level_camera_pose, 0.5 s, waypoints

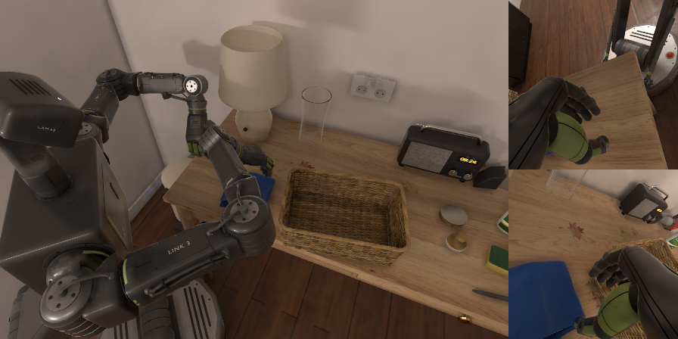R -23 716 649, 3 100 0, 89 -3 45, 58, tips 15 10 124, 21 83 125, 4 84 126, -13 83 122, -28 86 109. L -222 746 803, 1 99 17, 7 -17 98, 30, tips 15 -24 124, 21 -69 126, 4 -69 125, -13 -70 121, -27 -71 109. Camera 863, -2 73 68, 100 3 0
R494679412503600500589497545058t500500500i500500500m500500500r500500500l500500500 L444687451501599517507483598030t500500500i500500500m500500500r500500500l500500500

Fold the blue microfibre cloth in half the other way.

R496690422503600501589497546058 L444687451501599517506483598030
